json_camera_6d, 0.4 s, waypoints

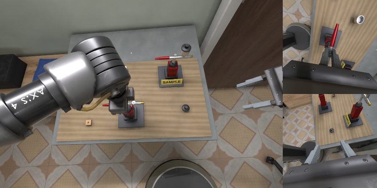R 346 7 494, -61 29 73, -2 -94 35, 66. L -60 35 526, 7 35 93, -5 -93 35, 11. Camera 683, -8 -35 -93
{"right": {"position": [0.346, 0.007, 0.494], "rotation": [-0.790, -0.199, -0.580, -0.024, -0.935, 0.354], "gripper": 0.066}, "left": {"position": [-0.060, 0.035, 0.526], "rotation": [-0.997, 0.068, 0.048, -0.047, -0.935, 0.352], "gripper": 0.011}}

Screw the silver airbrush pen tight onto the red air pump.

{"right": {"position": [0.346, 0.007, 0.493], "rotation": [-0.790, -0.199, -0.580, -0.024, -0.935, 0.354], "gripper": 0.066}, "left": {"position": [-0.059, 0.039, 0.535], "rotation": [-0.996, 0.073, 0.060, -0.047, -0.935, 0.351], "gripper": 0.000}}
